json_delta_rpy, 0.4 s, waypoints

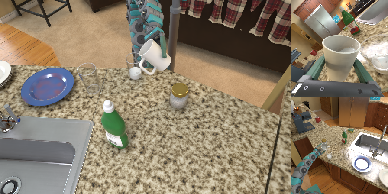R 374 261 1020, 82 53 -23, 24 -67 -70, 73. Camera 937 556 1570, -53 -34 -78, -50 87 -3

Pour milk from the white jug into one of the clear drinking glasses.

{"arm": {"position": {"x": -7.5, "y": 13.7, "z": 23.4}, "rotation": {"roll": -1.7, "pitch": -1.0, "yaw": 2.7}, "grip": 0.79}}
